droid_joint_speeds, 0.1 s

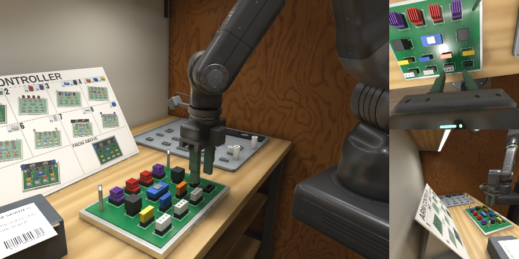R joints -56 36 112 0 31 40, 315 263 85, 0 0 -100, 27 -96 0, 42. Torso joints 486. Base. Camera -105 638 375, 73 -61 -32, -63 -78 4

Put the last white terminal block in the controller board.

[0.31, -0.13, 0.18, 0.00, -0.07, 0.31, 0.58, 0.000, 0.000, 0.000, 0.00]
